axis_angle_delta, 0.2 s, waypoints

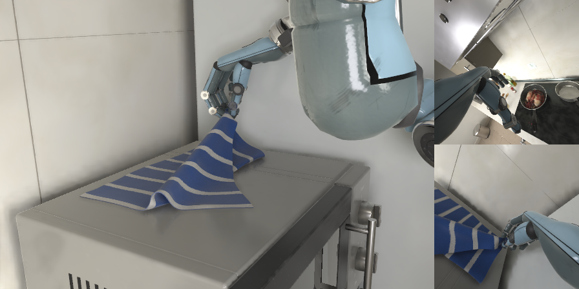R 286 -749 1358, -1 0 -100, 72 -69 -1, 0, tips 15 85 124, 25 95 127, 6 96 127, -11 90 122, -27 93 106. L 515 -19 1519, 0 0 -100, -100 0 0, 108, tips 16 -23 126, 25 -155 127, 7 -155 127, -11 -156 122, -28 -156 103. Camera 485 45 1523, -21 -94 -27, -98 22 -2

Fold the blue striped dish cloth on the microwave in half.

right position: 1.5 -1.5 -2.9; rotation: -0.48 -0.50 -0.72 0.7; thumb: 0.3 1.8 -0.9; index: -0.3 -1.4 -0.4; middle: 0.0 -0.8 -0.2; ring: 0.0 0.0 0.0; little: 0.0 0.1 0.0
left position: 0.0 0.0 0.0
